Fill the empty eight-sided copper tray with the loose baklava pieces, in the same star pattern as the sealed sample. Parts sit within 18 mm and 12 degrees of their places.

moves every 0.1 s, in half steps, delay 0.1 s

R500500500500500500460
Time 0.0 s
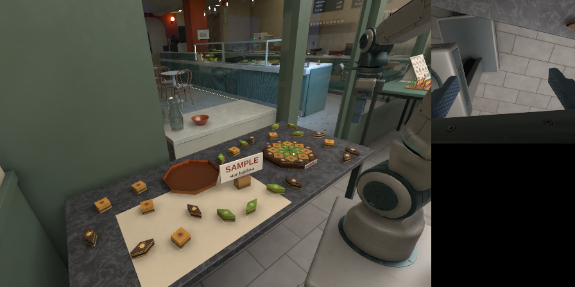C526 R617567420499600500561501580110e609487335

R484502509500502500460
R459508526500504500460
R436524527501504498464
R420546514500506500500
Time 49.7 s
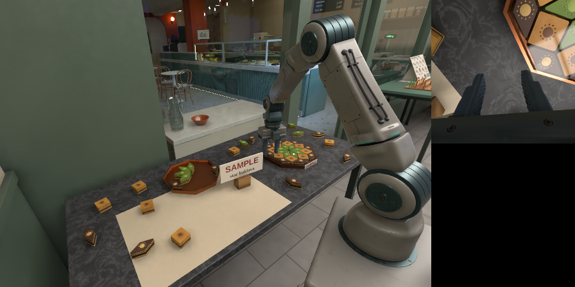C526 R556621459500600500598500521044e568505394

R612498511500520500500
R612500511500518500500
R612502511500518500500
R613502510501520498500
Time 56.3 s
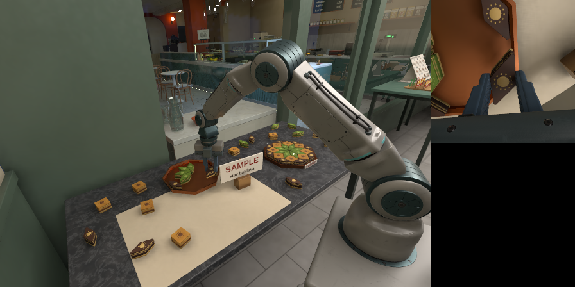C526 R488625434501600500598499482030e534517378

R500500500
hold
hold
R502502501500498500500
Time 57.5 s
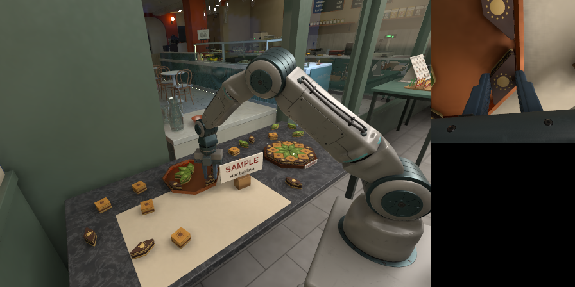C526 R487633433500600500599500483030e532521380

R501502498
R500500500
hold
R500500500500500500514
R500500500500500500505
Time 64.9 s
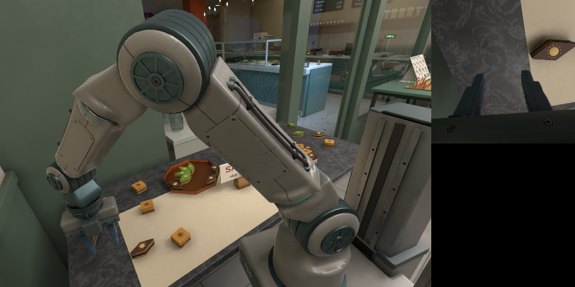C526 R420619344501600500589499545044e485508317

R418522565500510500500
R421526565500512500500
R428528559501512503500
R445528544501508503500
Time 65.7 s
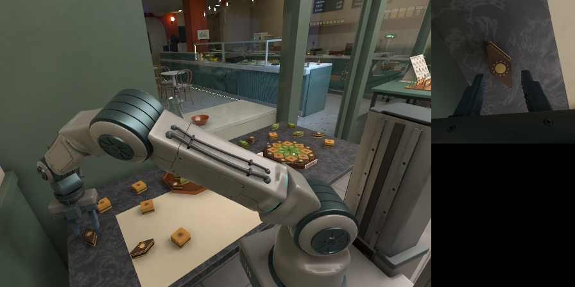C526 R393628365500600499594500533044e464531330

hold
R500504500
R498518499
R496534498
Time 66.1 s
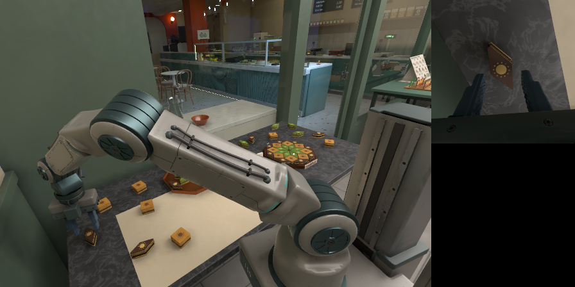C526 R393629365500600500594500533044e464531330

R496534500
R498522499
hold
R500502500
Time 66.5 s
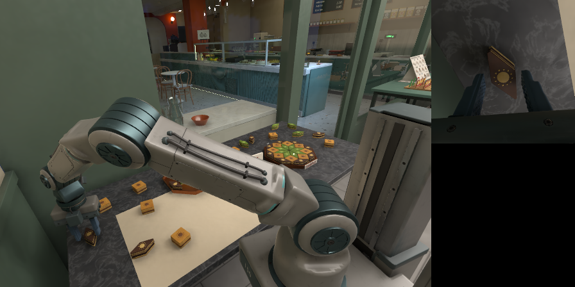C526 R393635365500600500594500533044e462535330

hold
R500500500501500498483
hold
R500500500
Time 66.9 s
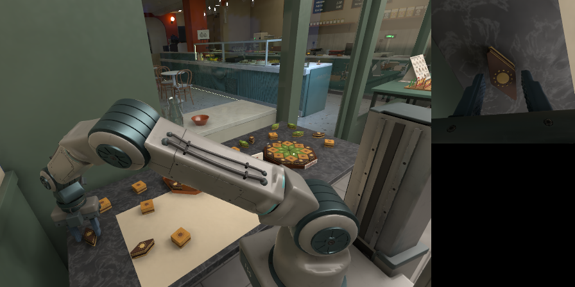C526 R393635365500600500594500533031e462535330

hold
R500488500
R500468500500502500496
R509456516501504503500
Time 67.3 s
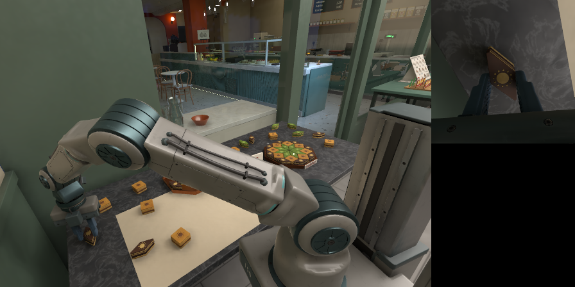C526 R393633365501600500594499533030e462535330

R529456544500510500500
R544462571500514500500
R549470582500516500500
R552476586500516500500
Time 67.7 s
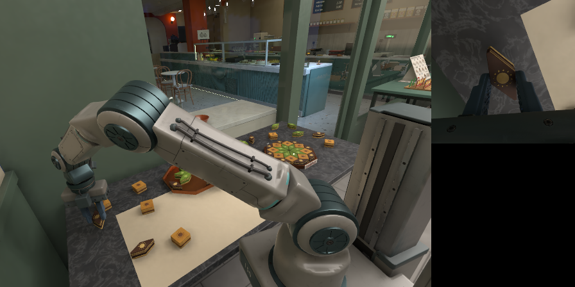C526 R399625375500600500597500526030e466529333

R554480587500516500500
R555484588501516498500
R555486588501518498500
R554490590500518500500
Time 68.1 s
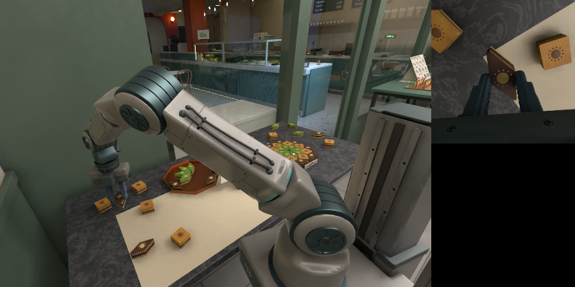C526 R411621394500600500599500514030e470524341

R554494590500516500500
R554496590500516500500
R555498588500516500500
R555502588500516500500
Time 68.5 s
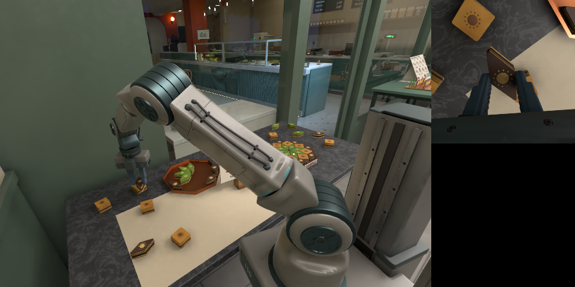C526 R423619413500600500600500501030e474523351

R555506588500518500500
R552510586500518500500
R550514581502516501500
R543520568502512501500
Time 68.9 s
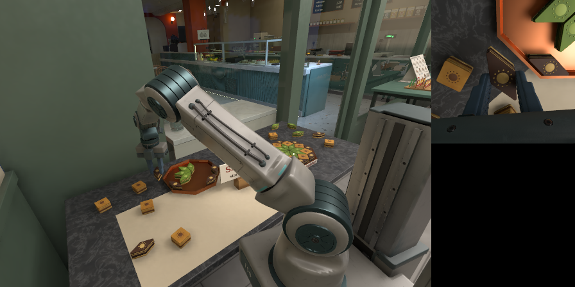C526 R434621432500600500599500488030e476526362

R530520550500510500500
R518516530
R507508513
hold
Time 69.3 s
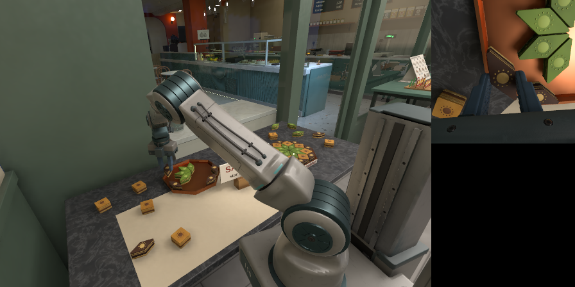C526 R440625441500600500598500482030e477530370

hold
R501500498500502500500
hold
hold
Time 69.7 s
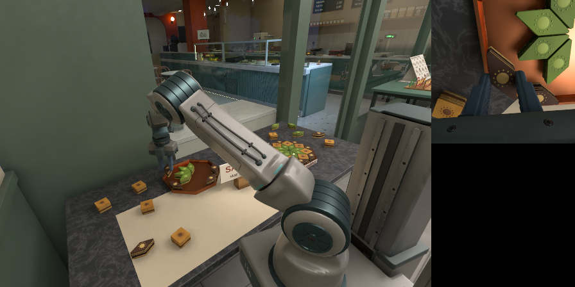C526 R440625441500600500598500482030e477530370

R499504497
R497508496500498500500
R499514497
R500518500
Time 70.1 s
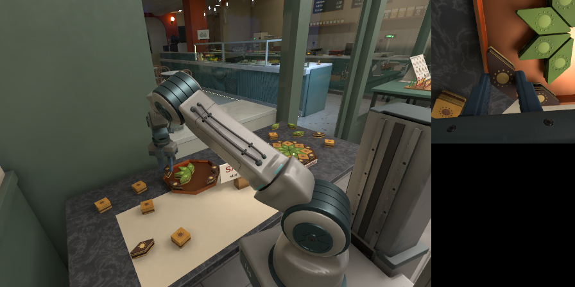C526 R440626441500600500598500482030e477531370

R500528500e488516501
R500534500
R496530498
R496520498
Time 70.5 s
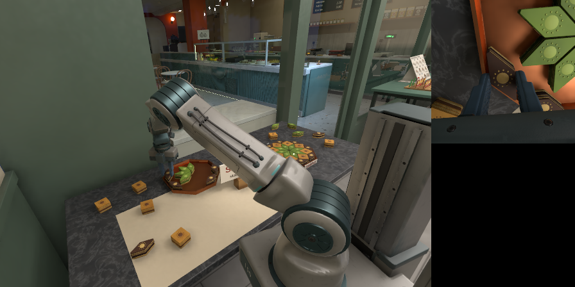C526 R440632440500600500598500483030e475534370

R498510499
hold
R500500500
hold
R500500500500500500514
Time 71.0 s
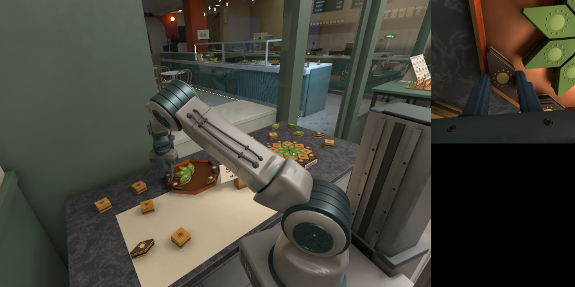C526 R439634440500600500598500483030e475535371

R500500500500500500505
hold
R500500500
R500496500
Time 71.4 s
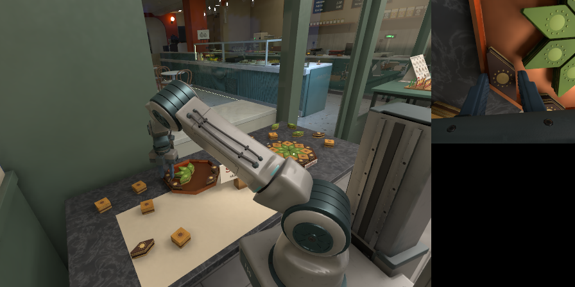C526 R439634440500600500598500483035e475535371

R500480500
R499462493
R500454462500504500500
R502458424501508498500
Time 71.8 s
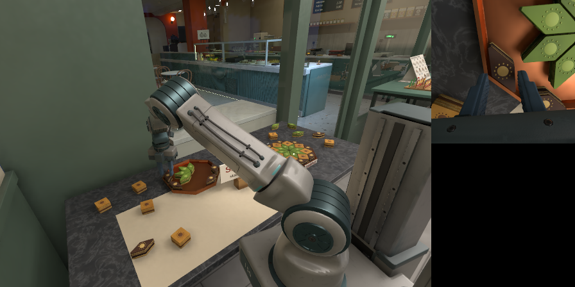C526 R439630440500600500598500483035e475533370

R499466398501510498500
R501476390500510500509
R501484390500510500500
R501488387500510500500
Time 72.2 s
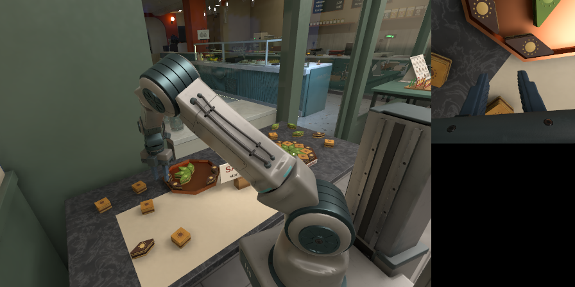C526 R440623418500600500597500475044e477520355

R499492386498510499500
R501496387498510499500
R502502388500510500500
R502504386500510500500
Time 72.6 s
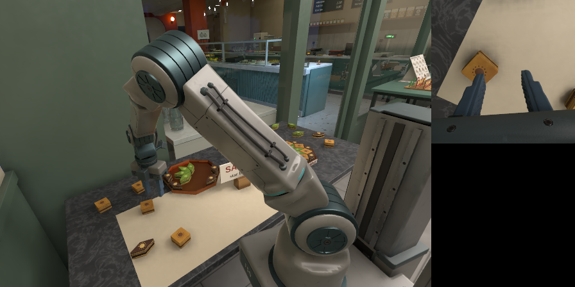C526 R439621394500600500595500468044e482512339

R501506387499510497500
R501510390499510497500
R502518393500510500500
R501522399499508502500
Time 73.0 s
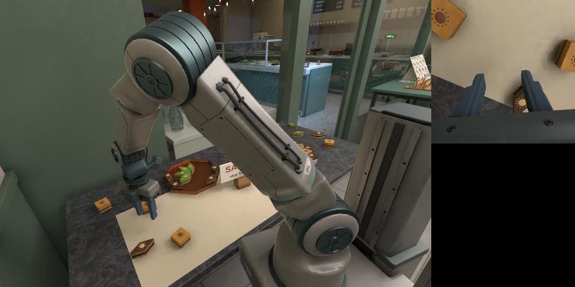C526 R440623370500600500592500461044e486507325

R501526421500506500500
R500524448498506499500
R501516473
hold
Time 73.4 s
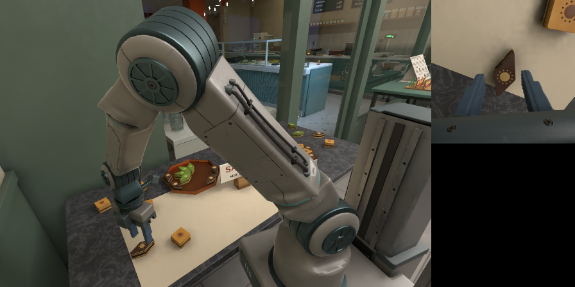C526 R440628355500600500590500456044e487506316

hold
hold
R499518502
R499534502500502500500
R499534502
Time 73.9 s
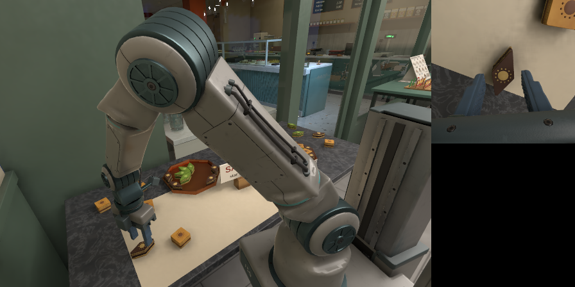C526 R440630355500600500590500456044e486507316

R500520500
R500508500
hold
hold
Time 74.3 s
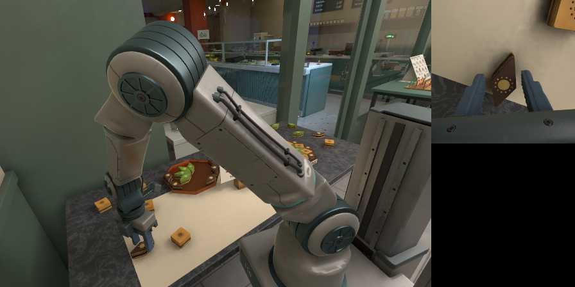C526 R440635355500600500589500455044e483510317

R501500498500500500483
hold
R500500500
hold
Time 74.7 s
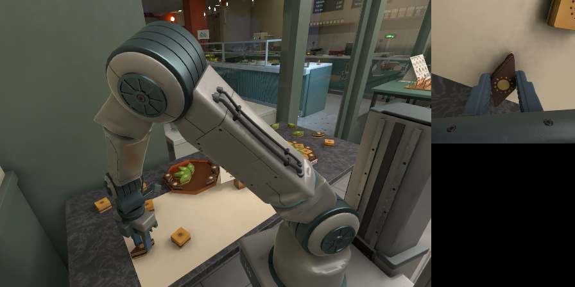C526 R440635355500600500589500455030e483510317

R500496500
R500480500500500500496
R501462507
R502456539502496501500
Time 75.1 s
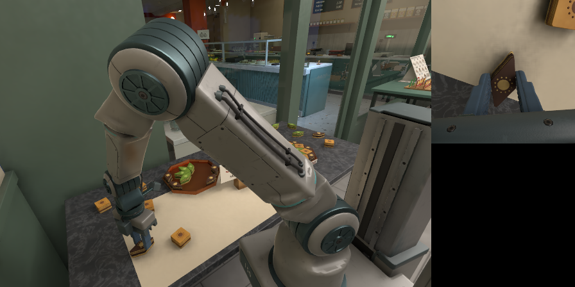C526 R440632355500600500589500455030e484509317

R503460576500494500500
R502468598500492500500
R502474607500492500500
R504480608500492500500
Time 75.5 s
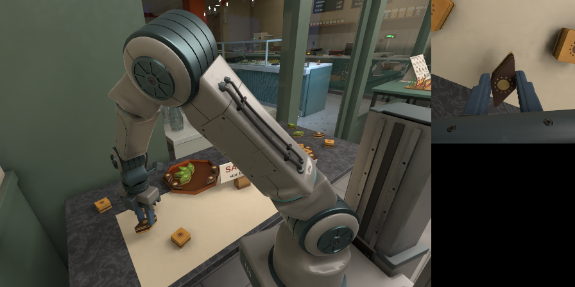C526 R440624371500600500591500460030e486507323

R505482611500492500500
R505486611500492500500
R506488609500492500500
R503492610502492501500
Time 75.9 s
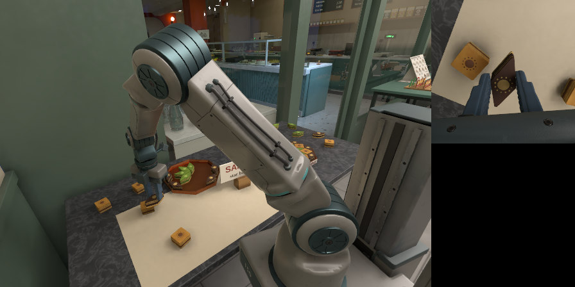C526 R441621394500600500594500465030e483509336

R505494611502494501500
R505496611500494500500
R503496610500492500500
R503498610500492500500
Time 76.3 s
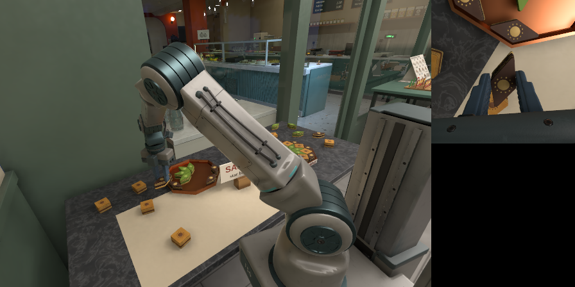C526 R442619415500600500595500469030e480516350

R506500609502492501500
R506504609502492501500
R504508608502492501500
R503514606500492500500
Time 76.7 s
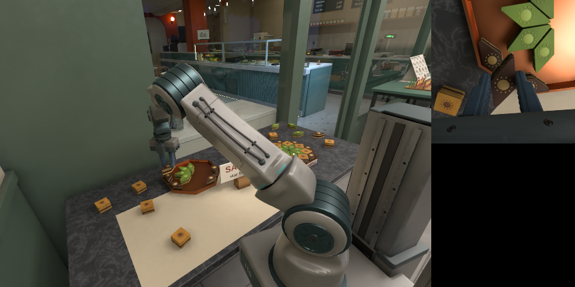C526 R443620442500600500597500476030e479526367

R503518597500494500500
R503520576502496501500
R502520553501496503500
R502512526
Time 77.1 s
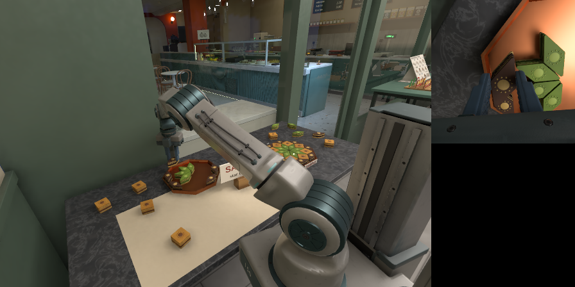C526 R444624460500600500598500480030e480540383

hold
R500498500
hold
hold
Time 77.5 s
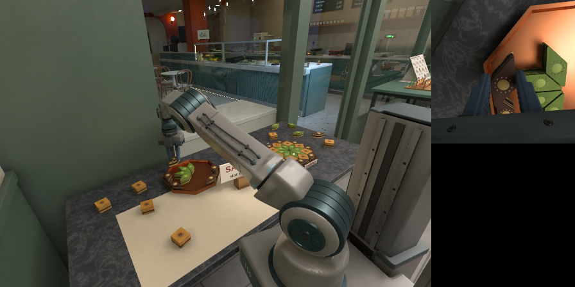C526 R444625462500600500598500481030e481543386

R498504499
R496506498
R496512500
R498518499
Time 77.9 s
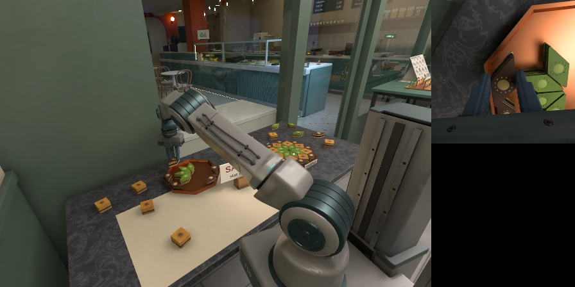C526 R444626463500600500598500481030e481544386

R500530500
R500534500
R499530502
R496520503
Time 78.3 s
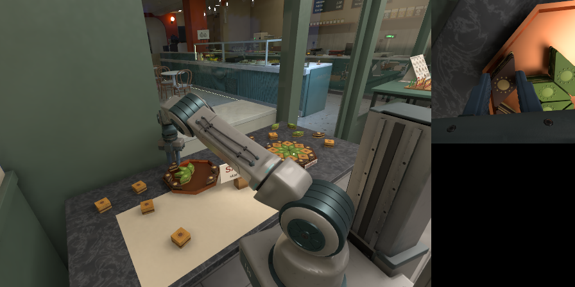C526 R443632463500600500598500481030e480547387

R496510503
hold
hold
R500500500500500500514
R500500500500500500505
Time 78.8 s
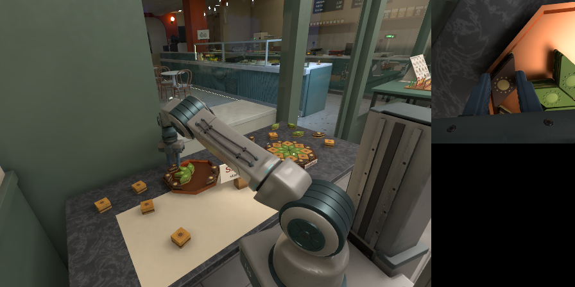C526 R443634463500600500598500481030e480549388

hold
hold
R501494498
R501468498
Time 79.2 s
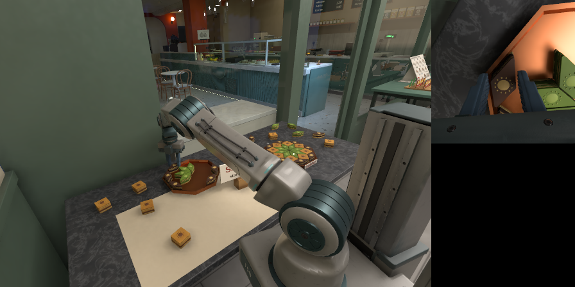C526 R443634463500600500598500481035e480549388

R505440498e501474485
R536434487501496498500e510444473
R569448473501490498500e521416464
R590454466500488500500e532406460
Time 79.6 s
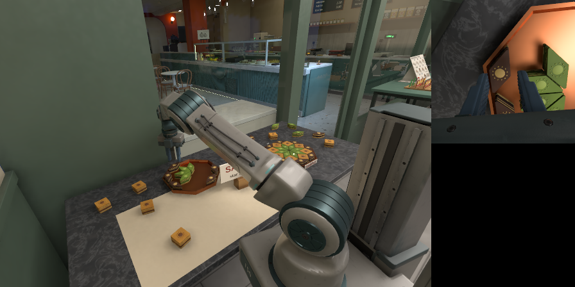C526 R446624462500600500598500482035e481542385

R597456463500488500509
R599460462498488499500
R601462463498486499500
R603466464499486497500
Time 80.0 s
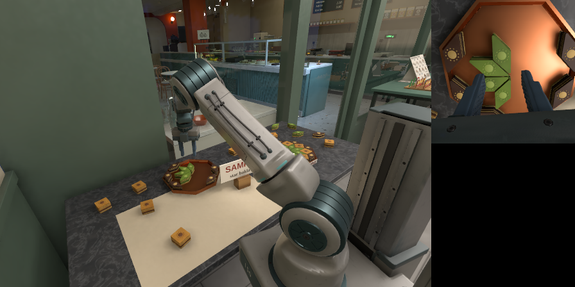C526 R466615454500600500600500491044e489522376

R604468462501488498500
R604470462500488500500
R604472462498488499500
R604476462499488497500
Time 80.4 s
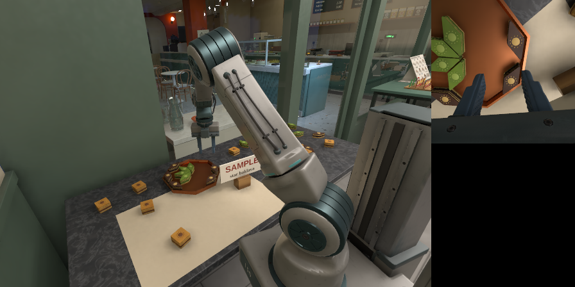C526 R488608446499600501600501501044e501508369

R604480462499488497500
R607482464498488499500
R606486466498488499500
R608492466500488500500
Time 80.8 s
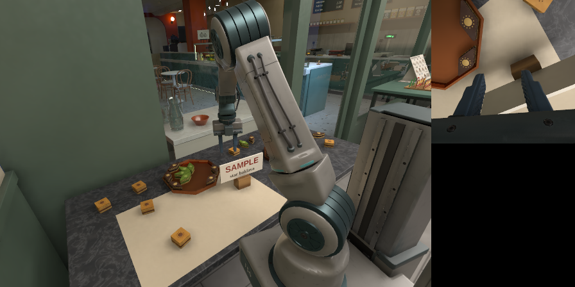C526 R510604437500600500600500510044e514499363

R608498466500486500500
R608504466500488500500
R607510468499488497500
R607520473499488497500
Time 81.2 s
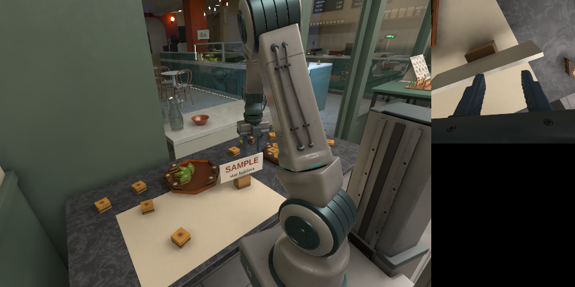C526 R533603430499600501598501519044e525494359

R605530476498488499500
R601546481500488500500
R593558486500488500500
R581568493501488498500
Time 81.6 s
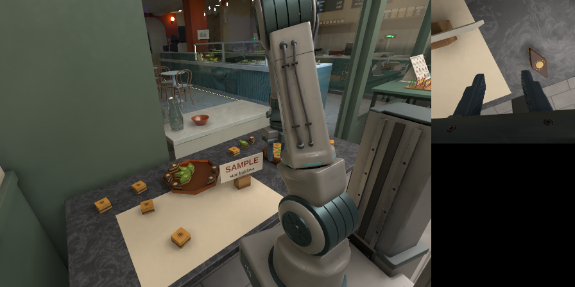C526 R555610425500600500596500528044e532494362

R567574501501488498500
R546566504500490500500
R529552504500494500500
R512528502
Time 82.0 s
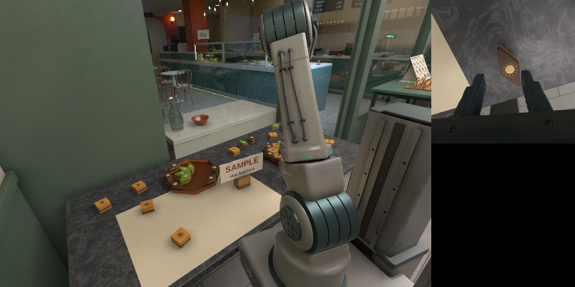C526 R570625424500600500593500536044e538500376

hold
hold
hold
R502520501
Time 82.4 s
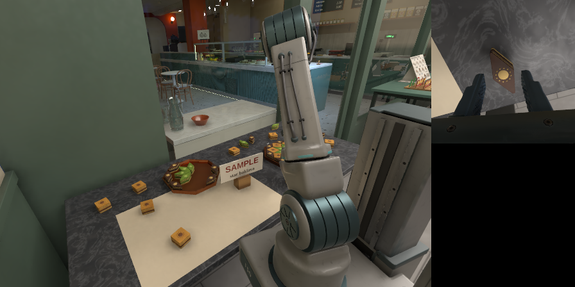C526 R571628424500600500593500537044e539502379

R500536500
R500536500
R500522500
R500510500
